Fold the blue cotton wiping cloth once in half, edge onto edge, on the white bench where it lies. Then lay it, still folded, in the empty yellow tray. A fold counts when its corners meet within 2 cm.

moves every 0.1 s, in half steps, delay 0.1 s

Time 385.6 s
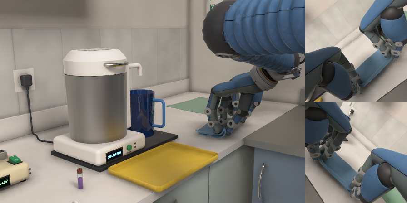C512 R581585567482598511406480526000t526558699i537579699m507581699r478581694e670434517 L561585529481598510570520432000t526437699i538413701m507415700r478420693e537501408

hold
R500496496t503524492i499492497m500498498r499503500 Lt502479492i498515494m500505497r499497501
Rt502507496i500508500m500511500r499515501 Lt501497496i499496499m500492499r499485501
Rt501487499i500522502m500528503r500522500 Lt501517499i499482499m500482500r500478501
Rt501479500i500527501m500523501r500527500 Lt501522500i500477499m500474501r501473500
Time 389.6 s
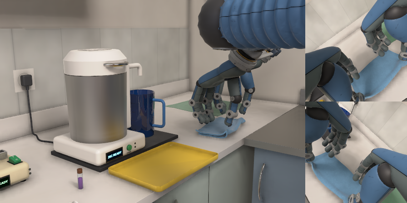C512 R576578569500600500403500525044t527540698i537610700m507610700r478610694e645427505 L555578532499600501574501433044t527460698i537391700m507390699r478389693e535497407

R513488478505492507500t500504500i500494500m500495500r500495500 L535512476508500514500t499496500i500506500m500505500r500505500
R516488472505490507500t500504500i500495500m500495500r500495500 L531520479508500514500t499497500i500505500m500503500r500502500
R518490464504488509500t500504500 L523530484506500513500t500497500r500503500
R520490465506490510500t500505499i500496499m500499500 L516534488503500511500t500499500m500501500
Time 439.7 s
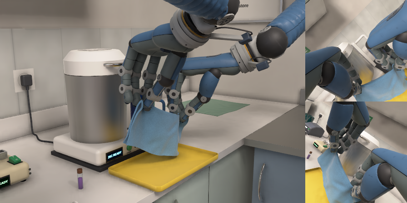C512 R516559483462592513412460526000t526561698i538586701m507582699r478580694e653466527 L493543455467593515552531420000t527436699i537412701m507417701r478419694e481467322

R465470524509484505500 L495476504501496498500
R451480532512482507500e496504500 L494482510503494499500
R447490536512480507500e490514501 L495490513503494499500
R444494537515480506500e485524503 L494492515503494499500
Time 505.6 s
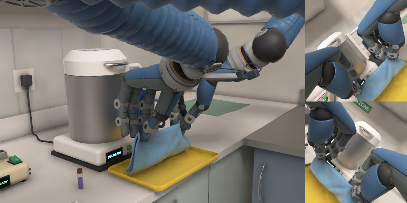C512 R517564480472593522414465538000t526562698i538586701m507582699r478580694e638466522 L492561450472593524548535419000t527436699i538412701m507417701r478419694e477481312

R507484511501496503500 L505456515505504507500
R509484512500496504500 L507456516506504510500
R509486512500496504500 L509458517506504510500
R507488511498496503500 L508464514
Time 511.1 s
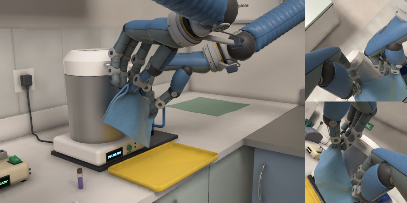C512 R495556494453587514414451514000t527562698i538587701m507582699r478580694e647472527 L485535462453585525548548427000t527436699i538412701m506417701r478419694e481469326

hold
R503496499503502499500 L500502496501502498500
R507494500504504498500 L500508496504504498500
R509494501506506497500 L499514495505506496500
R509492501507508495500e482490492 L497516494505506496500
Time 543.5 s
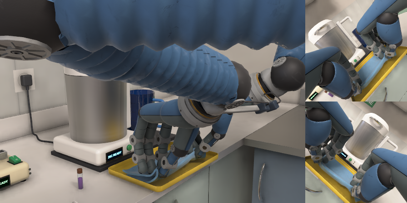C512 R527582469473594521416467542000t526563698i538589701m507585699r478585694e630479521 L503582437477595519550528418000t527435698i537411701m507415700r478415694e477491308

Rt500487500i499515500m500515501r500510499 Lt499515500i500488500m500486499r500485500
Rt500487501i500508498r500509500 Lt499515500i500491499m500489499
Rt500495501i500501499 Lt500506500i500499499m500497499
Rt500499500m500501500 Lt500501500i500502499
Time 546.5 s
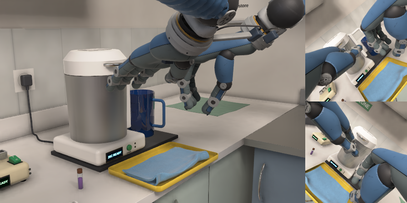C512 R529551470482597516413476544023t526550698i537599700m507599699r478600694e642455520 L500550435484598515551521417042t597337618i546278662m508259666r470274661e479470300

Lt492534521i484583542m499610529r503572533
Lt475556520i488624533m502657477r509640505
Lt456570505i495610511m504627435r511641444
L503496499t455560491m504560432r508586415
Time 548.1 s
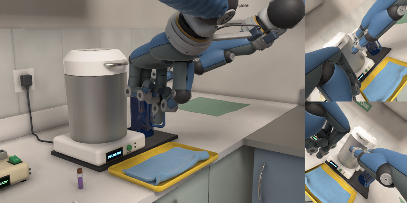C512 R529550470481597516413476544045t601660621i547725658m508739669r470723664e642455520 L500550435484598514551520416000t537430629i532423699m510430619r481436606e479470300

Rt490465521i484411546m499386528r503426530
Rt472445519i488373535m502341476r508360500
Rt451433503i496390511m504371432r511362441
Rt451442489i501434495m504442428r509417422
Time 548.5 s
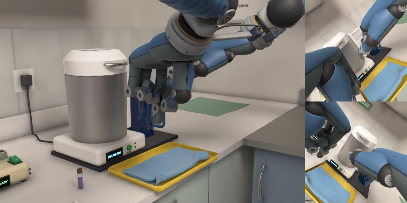C512 R529551469483597516413477544000t580620642i530620705m507597676r475613684e642454520 L500550435484598514551520416000t537430629i532423699m510430619r481436606e479470300

Rt467462489i501476495
R502498501499500502500t486486494m500499489r501497485
Rt493498495i501497499m500500496r500500491
R499506506t498499497i501496499r500501492 L497506505
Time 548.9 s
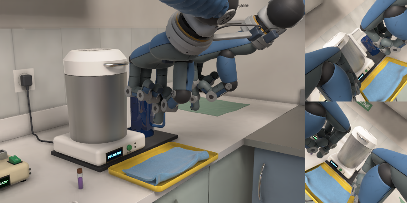C512 R529551470482597516413477544000t540571632i531581700m510570621r482564614e642455520 L500550435484598514551520416000t537430629i532423699m510430619r481436606e479470300

R490522517502500504500 L487522518501500503500
R478542529506500506500t499501497r500500498e485544510 L477542531504500505500
R470560540507500508500e481560512 L468558544505500507500
R464570546508500510500t499501499e479568513 L462568550508500507500
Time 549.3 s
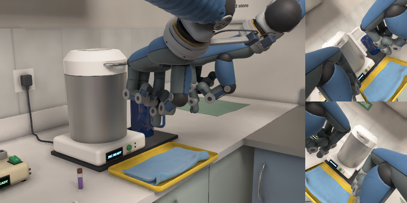C512 R527553472481597517413475543000t538570630i532578699m510570620r482565606e642457521 L498553438483598514551521417000t537430629i532423699m510430619r481436606e479472303

R463572548507500511500 L460570553507500508500
R463572548509500512500 L460572553508500507500
R466574547507500511500 L463572552509500508500
R468576544507500511500e482572508 L462576545508500507500
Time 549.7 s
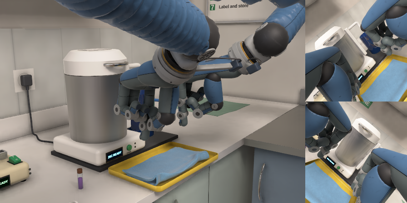C512 R519567481476595522415468542000t537571629i532578699m510570620r482565607e637469523 L490567448479596517550525417000t537430629i532423699m510430619r481436606e477481312

R472578537e481570505 L467578536508500507500
R477572528e482566503 L473572526
R484560519e484554500 L483560518
R491540511 L489542510
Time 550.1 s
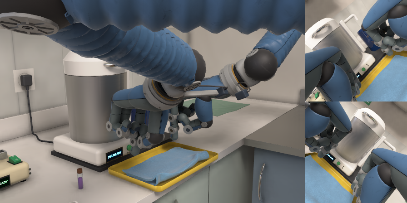C512 R514580488473593524416465541000t537571629i532578699m510570620r482565607e635479523 L485580454477595519550529418000t537430629i532423699m510430619r481436606e477490316

R497522505
hold
hold
R503498499 L503498499
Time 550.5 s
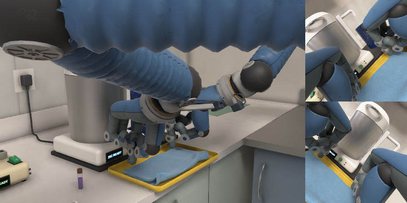C512 R513584489472593524416464541000t537571629i532578699m510570620r482565607e634482523 L483584455476595520549530418000t537430629i532423699m510430619r481436606e477492317

hold
hold
hold
R500498500 L504500498
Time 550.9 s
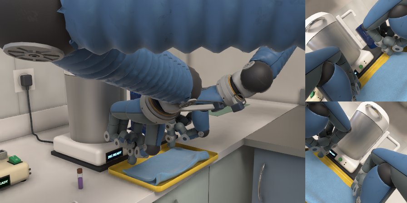C512 R513584489472593524416464541000t537571629i532578699m510570620r482565607e634482523 L483584455476595521549530418000t537430629i532423699m510430619r481436606e477493317

R497500505 L504504498
R494504506 L504508498
R495508504 L502512497
R499508502 L502510497
L502506497
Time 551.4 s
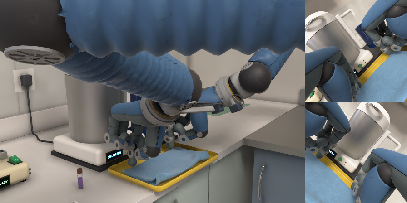C512 R512585490472593524416464541000t537571629i532578699m510570620r482565607e634482523 L484585455476595521549530418000t537430629i532423699m510430619r481436606e477493317

R503502499 L503502499
R503500499
hold
R503500499
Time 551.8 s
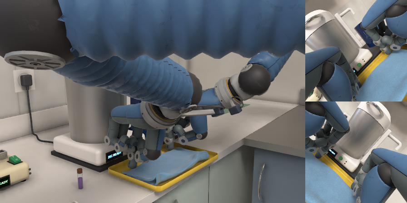C512 R512586490472593524416464541000t537571629i532578699m510570620r482565607e634483523 L484587455476595521549530418000t537430629i532423699m510430619r481436606e477494317

L501498498
R503500499 L501500498
hold
hold
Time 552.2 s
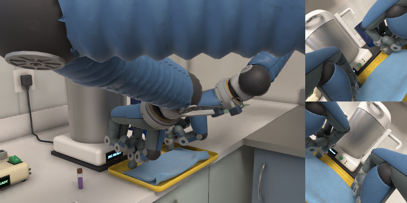C512 R512587490472593524416464541000t537571629i532578699m510570620r482565607e634483523 L483587455476595521549530418000t537430629i532423699m510430619r481436606e477494317

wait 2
R503500499i500499500 L504500498
R503504499 Li500501500
hold
R503504499
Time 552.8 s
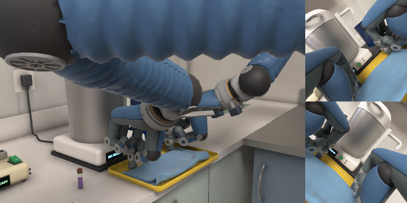C512 R512588490472593524416464541000t537570629i532577699m510570620r482565607e633483523 L484588455476595521549530418000t537430629i532423699m510430619r481436606e477495317

hold
R504500498 L503500499i500502499
R505500496 L504500498
R506500494 Li501503499
R507500495 L506500494
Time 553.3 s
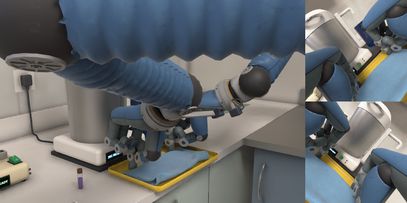C512 R512588490472593524416464541000t537570629i532577699m510570620r482565607e633483523 L484587455476595521549530418000t537430629i532423698m510430619r481436606e477495317

R508500493 L506500494
R508500493 L507500495i500504499
R508500493 Li500503499
R508500493i499499500 L506498497i500501500
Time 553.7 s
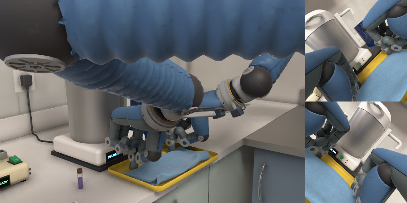C512 R513588489472593524417464541000t537570629i532577699m510570620r482565607e634483523 L484588454476595521549530418000t537430629i532424698m510430619r481436606e477495316

R508500493 L505498496
Li499500500
Ri500497499 Li499500500
Ri500496499
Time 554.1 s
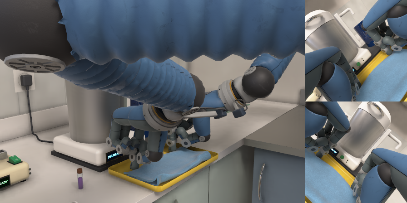C512 R514588488472593524416464541000t537571629i532578699m510570620r482565607e634483523 L485587454476595521549530418000t537430629i532424698m510430619r481436606e477495316

hold
Ri500498499 Li500501500
hold
R504500498
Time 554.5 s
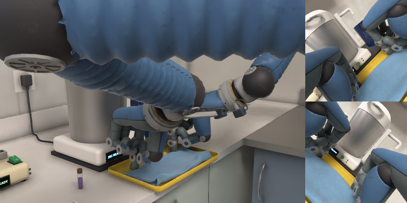C512 R514588488472593524416464541000t537570629i532576698m510570620r482565607e634483523 L485588454476595521549530418000t537430629i532423698m510430619r481436606e477495316

Ri499500500 Li500501499
R506500497 Li500502499
R507500495 Li500501500
R507500495
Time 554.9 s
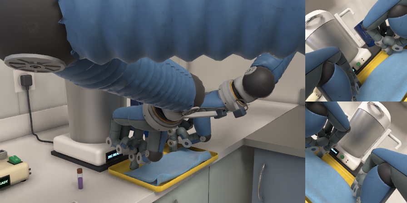C512 R514588488472593524416464541000t537570629i532577699m510570620r482565607e634483523 L485587454476595521549530418000t537430629i532423698m510430619r481436606e477495316

Ri500498499 Li500499500
Li500502499
Li500503499
Ri500496499 Li499498500
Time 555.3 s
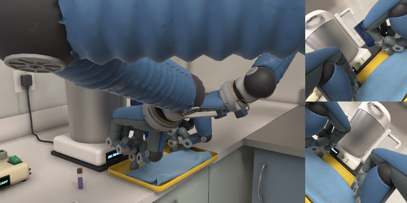C512 R515588488472593524417464541000t537571629i532577698m510570620r482565607e634483523 L485587454476595521549530418000t537430629i532423698m510430619r481436606e477495316

Ri500497499 Li500499500
R504496498i500496499 L503496499i500501499
R504482498i500498499 L503482499i499497501
R505462496i500498499 L504462498498500499500i499498500
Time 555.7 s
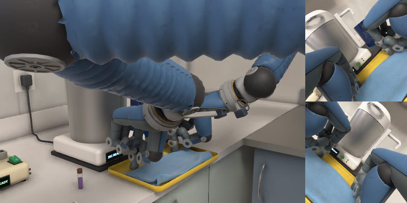C512 R515588488472593524417464541000t537571629i532576698m510570620r482565607e634483523 L485587454476595521549530418000t537430629i532422698m510430619r481436606e477495316

R508436493 L508434493i500503499
R517418487499500497500i500502501e516448500 L517416487497502498500i500503500
R527410477496500495500i500501501e522438499 L528410472493502496500i500501501
R536410466493500492500i500502501e523434497 L536412463491500495500i500500501
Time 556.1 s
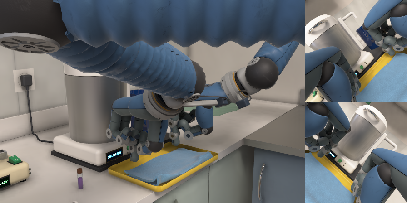C512 R516578486472593524416464541000t537571629i532575698m510570620r482565607e637475524 L486578453477595520549529418000t537430629i532423698m510430619r481436606e477486314

R542414460492500490500e524434495 L542414455492500493500
R543414458493500489500e525436496 L544416452492500493500
R545416459493500489500 L544416452492500493500
R542420460493500489500 L543420454492500493500
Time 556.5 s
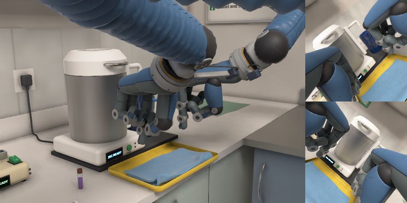C512 R522566481475595520415469543000t537570629i532577699m510570620r482565607e641467523 L492565446480596517550525417000t537430629i532423698m510430619r481436606e478479309

R537430464494500490500 L538432459492500493500i500501500
R531444471495500493500 L533446468
R520464482497500494500 L521464480493500496500i500500501
L511482490495500497500
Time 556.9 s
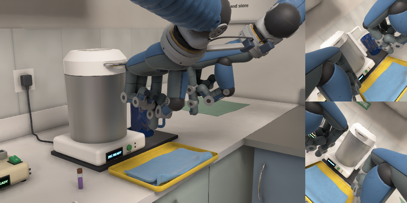C512 R529553474480597516414475544000t537570629i532577699m510570620r482565607e645455521 L498553438483597515551521417000t537430629i532423698m510430619r481436606e479469303

hold
hold
hold
hold
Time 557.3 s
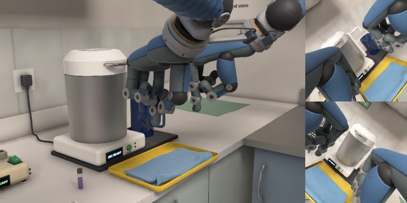C512 R530552474482597516413477544000t537570629i532577699m510570620r482565607e645455521 L499552438484598513551519416000t537430629i532422699m510430619r481436606e480468303

hold
L503496499
Lt500497508i499487504m500500507r500500502
Lt496512546i497462507m499493534r500503520
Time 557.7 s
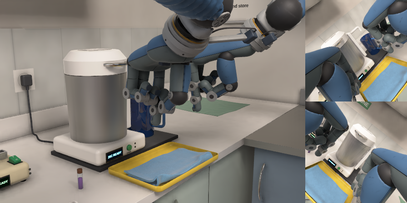C512 R530552473482597516413476544000t537570629i532577699m510570620r482565607e645454521 L499552438484598513551519416000t537430629i532422699m510430619r481436606e480468303

Lt492550568i500439505m497458567r498483560
Lt491579557i504434499m496420570r496426583
Lt493576524i506455496m498421544r497399564
Lt498541502i506473495m500449513r499425528
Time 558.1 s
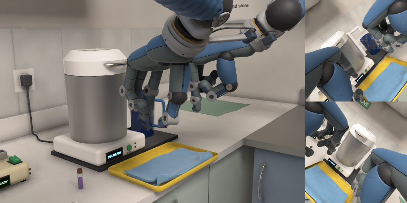C512 R530552474482597516413477544000t537570629i532577699m510570620r482565607e645455521 L499552438484598513551519416098t528488700i533354704m506374696r478397685e480468303

Lt499516497i503485496m501475500r501468501
Lt500506498m500486499r500485497
hold
Ri500501500
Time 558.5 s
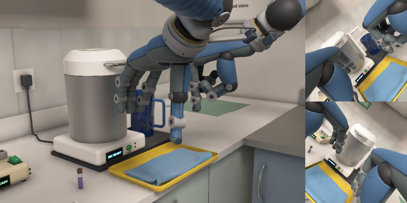C512 R530552474482597516413477544000t537570629i532577699m510570620r482565607e645455521 L499552438484598513551519416154t527515697i537335699m507336700r478341695e480468303

Rt500502511i498515504m500500508r500499502 Lt500501500r500497500
Rt496485549i497544507m498510539r499499525
Rt491446569i501564505m497549570r497522565
Rt491417554i504567498m496589568r496570582
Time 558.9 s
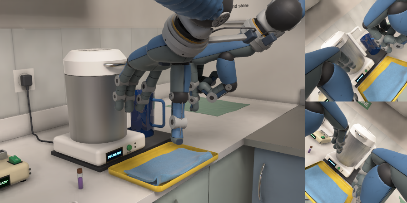C512 R530552474482597516413476544000t535567659i529605705m511573645r481562621e645455521 L499552438484598513551519416154t527518696i537333699m507333699r478331694e480468303

Ri507543495m497584538r497593561
Rt498460499i505524495m502551509r499574523
Rt499486496i503514496m501519499r501533502
Rr500519497
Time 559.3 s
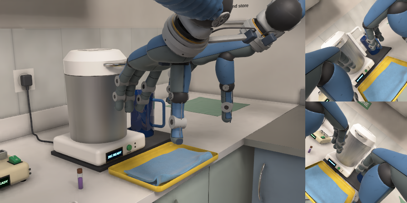C512 R530552474482597516413476544144t527489698i536658701m506661700r478649697e645455521 L499552438484598513551519416154t527518696i537333699m507333699r478331694e480468303

Rt500497499
hold
hold
hold
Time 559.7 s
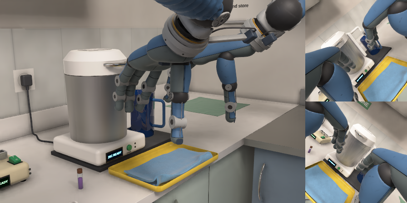C512 R530552474482597516413476544153t527482696i537665699m507667699r478668694e645455521 L499552438484598513551519416154t527518696i537333699m507333699r478331694e480468303

hold
hold
hold
hold
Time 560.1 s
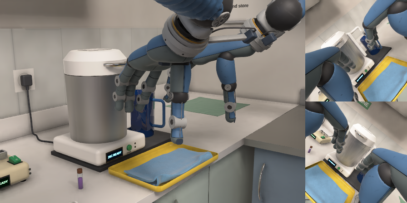C512 R530552474482597516413477544153t527483696i537665699m507667699r478668694e645455521 L499552438484598513551519416154t527518696i537333699m507333699r478331694e480468303

hold
hold
hold
hold
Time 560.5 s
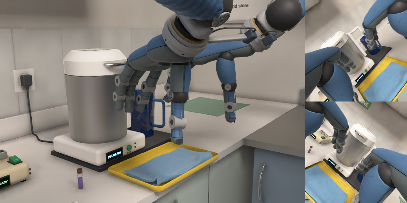C512 R530552474482597516413477544153t527483696i537665699m507667699r478668694e645455521 L499552438484598513551519416154t527518696i537333699m507333699r478331694e480468303

done
